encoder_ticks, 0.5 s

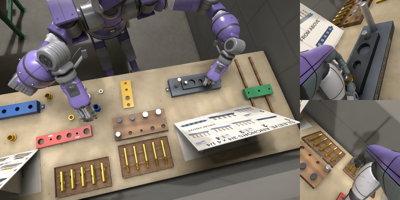R joints 117 52 -37 117 -107 115 -130, 480 -227 249, 0 0 -100, 100 0 0, 96, tips 15 -12 123, 21 106 124, 4 106 125, -13 107 122. L joints 103 74 -64 88 111 -69 -47, 522 360 44, 0 0 -100, -56 83 0, 10, tips 18 -29 107, 18 -63 108, 6 -45 65, -10 -42 58. Torso joints 333. Base. Camera 748 -120 920, -27 16 -95, 41 91 4
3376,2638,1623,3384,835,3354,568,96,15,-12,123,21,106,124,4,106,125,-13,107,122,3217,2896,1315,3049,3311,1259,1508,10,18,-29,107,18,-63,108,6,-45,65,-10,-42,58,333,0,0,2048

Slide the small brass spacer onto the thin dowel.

3376,2638,1623,3384,835,3354,568,96,15,-12,123,21,106,124,4,106,125,-13,107,122,3220,2895,1316,3049,3310,1255,1511,11,18,-28,107,18,-65,108,6,-45,65,-10,-41,58,333,0,0,2048
